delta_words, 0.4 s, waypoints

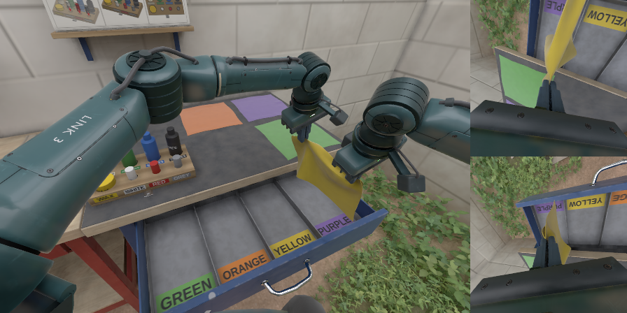R 263 313 319, 21 93 30, -87 32 -37, 3. L 194 315 480, 21 93 29, -87 32 -37, 2. Base. Head 17 39. Camera 1290, 0 63 78, 100 0 0

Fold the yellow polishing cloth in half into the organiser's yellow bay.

R right 27 down 48 near 1 tipaway 1 tipright 4 open 3 L right 26 down 47 near 1 tipaway 1 tipright 5 close 1
